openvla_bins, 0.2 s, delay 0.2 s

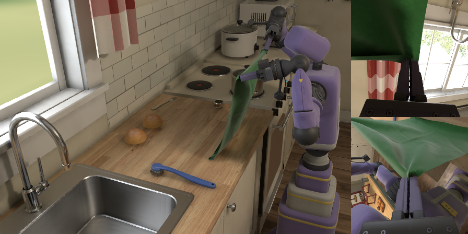R 377 -284 1484, -36 89 -28, -8 26 96, 2. L 230 -132 1197, -92 19 33, -22 44 -87, 2. Camera 759, -5 -90 -44

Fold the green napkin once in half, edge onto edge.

135 114 117 119 120 130 0 135 114 117 132 120 142 2
